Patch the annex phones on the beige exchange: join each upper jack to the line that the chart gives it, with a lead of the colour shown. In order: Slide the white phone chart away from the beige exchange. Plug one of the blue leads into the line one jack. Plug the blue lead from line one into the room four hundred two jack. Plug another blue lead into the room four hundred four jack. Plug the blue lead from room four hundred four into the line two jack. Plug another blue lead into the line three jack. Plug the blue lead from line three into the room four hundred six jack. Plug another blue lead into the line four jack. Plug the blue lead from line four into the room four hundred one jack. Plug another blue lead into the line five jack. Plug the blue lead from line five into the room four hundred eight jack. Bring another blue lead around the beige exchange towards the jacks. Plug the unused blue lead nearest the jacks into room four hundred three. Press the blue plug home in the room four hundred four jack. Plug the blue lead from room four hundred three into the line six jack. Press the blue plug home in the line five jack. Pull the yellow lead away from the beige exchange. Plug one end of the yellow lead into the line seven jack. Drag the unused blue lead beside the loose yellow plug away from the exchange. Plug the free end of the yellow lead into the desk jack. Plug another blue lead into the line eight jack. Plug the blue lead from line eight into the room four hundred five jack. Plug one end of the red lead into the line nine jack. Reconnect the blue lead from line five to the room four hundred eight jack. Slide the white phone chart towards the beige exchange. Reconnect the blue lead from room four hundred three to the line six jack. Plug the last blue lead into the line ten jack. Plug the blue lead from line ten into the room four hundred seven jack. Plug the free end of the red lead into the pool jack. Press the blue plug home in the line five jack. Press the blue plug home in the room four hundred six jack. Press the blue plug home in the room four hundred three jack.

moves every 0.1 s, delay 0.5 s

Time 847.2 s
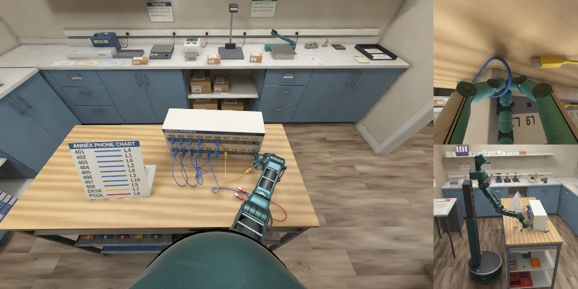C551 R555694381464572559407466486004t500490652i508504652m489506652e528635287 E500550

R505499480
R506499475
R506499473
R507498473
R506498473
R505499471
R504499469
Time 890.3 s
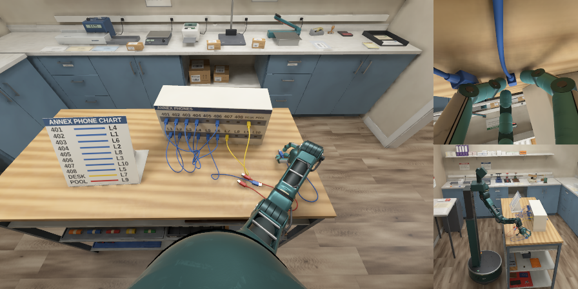C551 R582665372479569570420447528021t500492652i528516652m486508652e539630286 E500550

R499500500
R498501500t500500501
Rt500501500
Rt500502499
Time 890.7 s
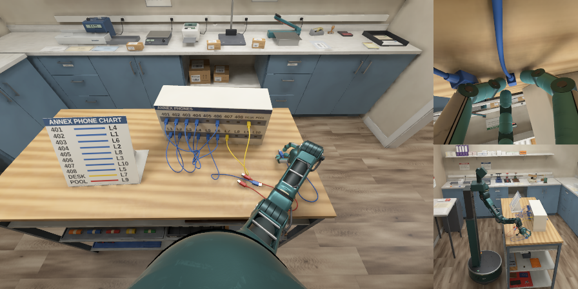C551 R582665372480569570420448528021t500492652i528516652m486508652e539630286 E500550

Rt500501499
Ri502501501
Rt500499500
Ri503502501
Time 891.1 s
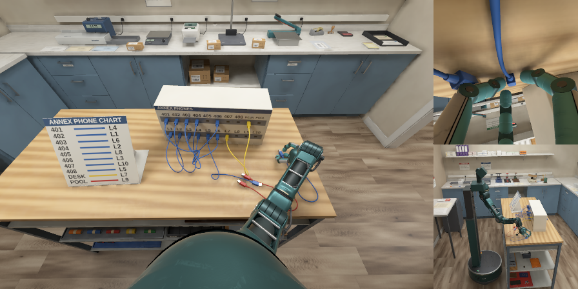C551 R582665372480569570420448528022t500491653i528516652m486508652e539631286 E500550

Ri492496501
Ri491495502
hold
hold
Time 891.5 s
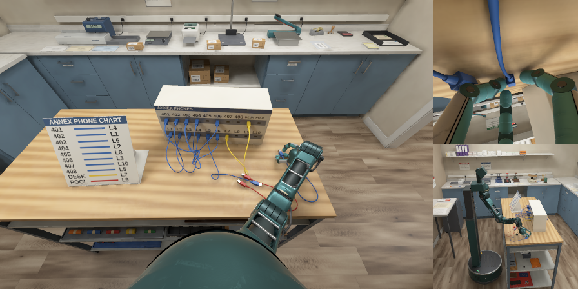C551 R582665372480569570420447528021t500492652i528516652m486508652e539631286 E500550

Ri497499500
Ri498499500
hold
hold
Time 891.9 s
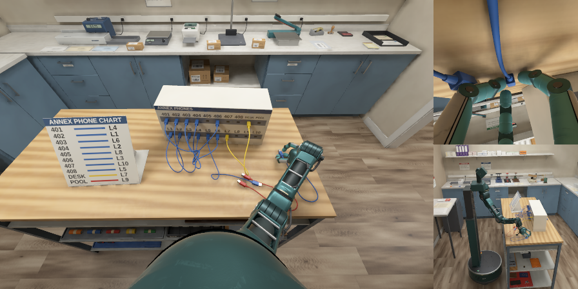C551 R582665372479569570420447528018t500492652i523514654m486508652e539631286 E500550

Rt500501499
hold
hold
Rt500501500
